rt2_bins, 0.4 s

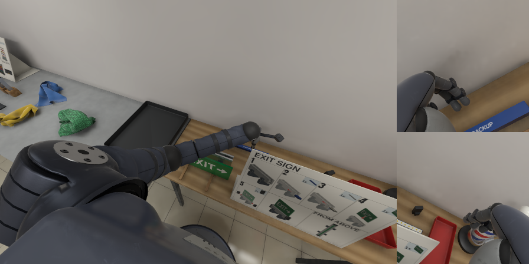R 460 -383 368, 0 0 -100, 100 0 0, 96, tips 15 -12 123, 21 106 124, 4 106 125, -13 107 122, -28 104 102. L 621 51 73, 3 -17 -98, -98 -18 0, 43, tips 15 -18 125, 24 -75 125, 6 -76 125, -10 -41 66, -22 -39 59. Base. Head 34 52. Camera 113 42 706, 51 34 -79, 56 -83 0

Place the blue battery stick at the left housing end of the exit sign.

0 128 128 128 128 128 128 0 128 128 128 128 128 128 128 128 128 128 128 128 128 128 128 127 123 100 128 128 128 166 128 126 128 128 128 129 128 129 128 128 129 128 129 128 129 128 128 128 128 128
